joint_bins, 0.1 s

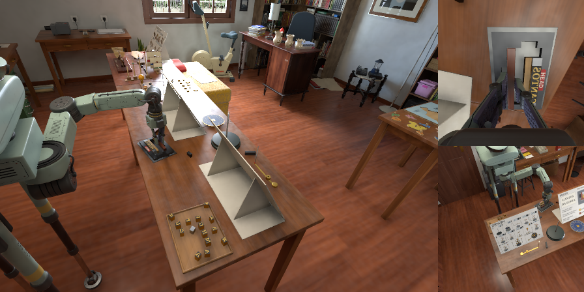R joints -89 98 82 103 -100 -96 61, 620 296 44, 0 0 -100, -97 -25 0, 13. Torso joints 551. Base. Camera 457 -680 746, 37 71 -60, 90 -42 6

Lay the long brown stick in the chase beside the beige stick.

128 129 129 128 128 129 128 19 128 128 128 128
